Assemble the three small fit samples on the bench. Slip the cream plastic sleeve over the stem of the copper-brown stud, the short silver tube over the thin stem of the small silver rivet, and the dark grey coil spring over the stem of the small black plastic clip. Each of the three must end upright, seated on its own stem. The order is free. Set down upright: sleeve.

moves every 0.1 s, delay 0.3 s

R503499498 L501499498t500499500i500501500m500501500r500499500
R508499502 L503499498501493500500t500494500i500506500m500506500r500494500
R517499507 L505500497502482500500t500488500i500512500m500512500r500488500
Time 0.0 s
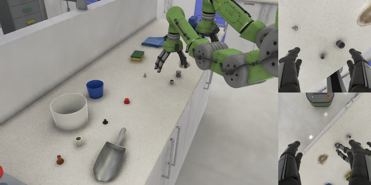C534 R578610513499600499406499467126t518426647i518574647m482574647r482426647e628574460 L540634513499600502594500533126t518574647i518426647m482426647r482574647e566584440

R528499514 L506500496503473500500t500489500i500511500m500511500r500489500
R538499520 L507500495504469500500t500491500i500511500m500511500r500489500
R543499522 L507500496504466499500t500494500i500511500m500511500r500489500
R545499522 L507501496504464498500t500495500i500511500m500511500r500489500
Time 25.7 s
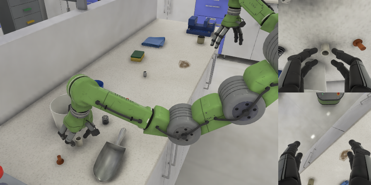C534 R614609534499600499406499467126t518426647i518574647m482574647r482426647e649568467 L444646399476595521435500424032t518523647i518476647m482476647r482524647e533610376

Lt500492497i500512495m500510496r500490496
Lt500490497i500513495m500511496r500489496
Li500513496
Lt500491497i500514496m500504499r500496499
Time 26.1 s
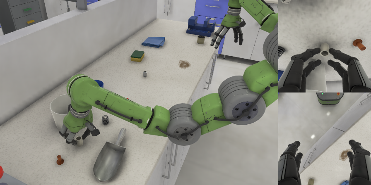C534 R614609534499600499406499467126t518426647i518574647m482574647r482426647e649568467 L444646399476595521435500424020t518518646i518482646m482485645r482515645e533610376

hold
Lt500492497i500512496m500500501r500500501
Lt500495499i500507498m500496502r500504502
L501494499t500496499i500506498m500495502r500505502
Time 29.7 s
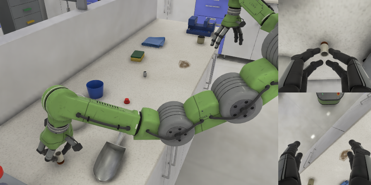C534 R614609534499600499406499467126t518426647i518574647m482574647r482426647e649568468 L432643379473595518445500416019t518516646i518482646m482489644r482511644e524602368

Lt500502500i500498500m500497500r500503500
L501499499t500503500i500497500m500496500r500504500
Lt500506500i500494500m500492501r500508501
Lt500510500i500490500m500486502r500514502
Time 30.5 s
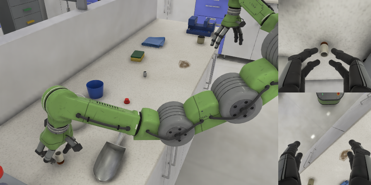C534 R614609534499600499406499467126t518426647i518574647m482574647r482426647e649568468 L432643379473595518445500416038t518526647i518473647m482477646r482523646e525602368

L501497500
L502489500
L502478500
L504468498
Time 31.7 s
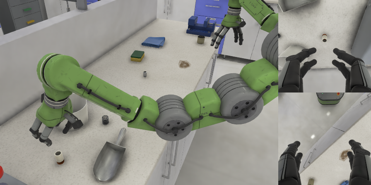C534 R614609534499600499406499467126t518426647i518574647m482574647r482426647e649568468 L436618376473594518446500416044t518530647i518470647m482470646r482530646e522595367

L502499499
hold
hold
hold
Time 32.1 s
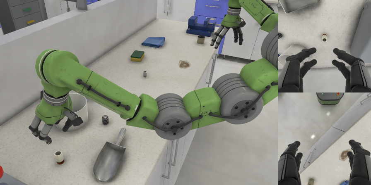C534 R614609534499600499406499467126t518426647i518574647m482574647r482426647e649568468 L436617376473595518445500416044t518530647i518470647m482470646r482530646e521594366

hold
hold
hold
hold
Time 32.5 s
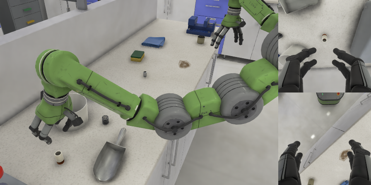C534 R614609534499600499406499467126t518426647i518574647m482574647r482426647e649568468 L436617376473595518445501416044t518530647i518470647m482470646r482530646e521594366

hold
hold
hold
hold
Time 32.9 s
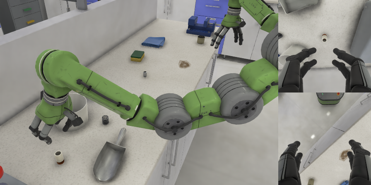C534 R614609534499600499406499467126t518426647i518574647m482574647r482426647e649568468 L436617376473595518445501416044t518530647i518470647m482470646r482530646e521594366

done
